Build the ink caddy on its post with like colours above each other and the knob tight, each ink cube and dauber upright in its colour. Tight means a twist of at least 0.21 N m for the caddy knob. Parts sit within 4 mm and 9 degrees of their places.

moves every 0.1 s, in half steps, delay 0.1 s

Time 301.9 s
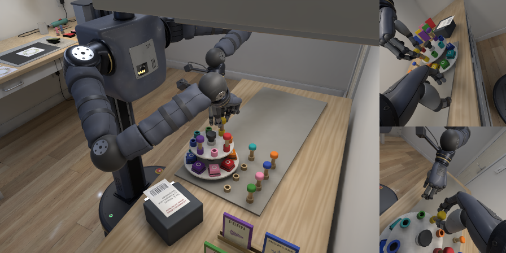C535 R520632442503600509546491588017t516530624i524562626m506563625r490543556l478542551e443618390 L516651476500600500500500600041t516481624i523426625m506425625r490459566l478462559e559589568

Rt500499500i500501500m500501500
Rt500498500i500502500m501502500
Rt500497500i500503500m500503500
Rt500496500i500504500m500504500
Rt500495500i500507500m500506501r500498504l500499504
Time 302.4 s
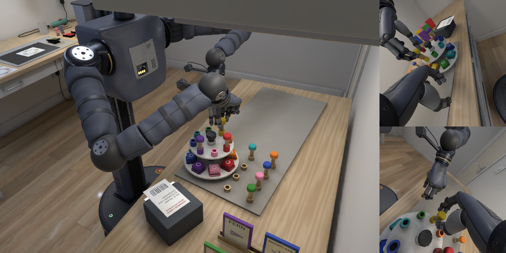C535 R520632442503600509546491588024t515526624i524566626m506566625r490543556l478542551e443618390 L516651476500600500500500600041t516481624i523426625m506425625r490459566l478462559e559589568

Rt500498500i500505500m500503501r500499503l500499503
Rt500499500i500502499r500498507l501498505
Rr500499504l500500503
Rr500500504l500500503
Rr500500502l500500503
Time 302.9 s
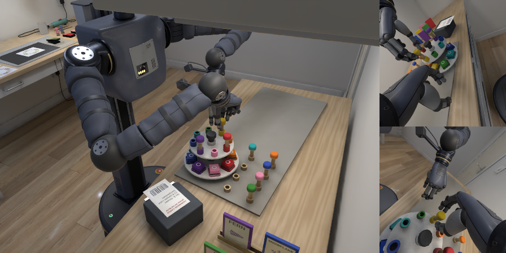C535 R520632442503600509546491588031t515524624i524570625m506569626r490541563l478540556e443618390 L516651476500600500500500600041t516481624i523426625m506425625r490459566l478462559e558589568

Rr500500502l500500502
hold
Rr500500502l500499501
Rr500499502l501499501
Rr500499501
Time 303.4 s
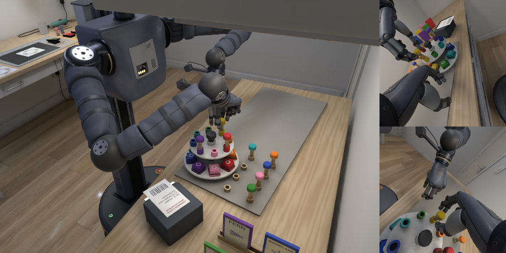C535 R520632442503600509546491588031t515524624i524570625m506569626r490540566l479539559e443618390 L516651476500600500500500600041t516481624i523426625m506425625r490459566l478462559e558589568

hold
R498494498
R498486498
R500476498
R504470499
R516470496498500500500
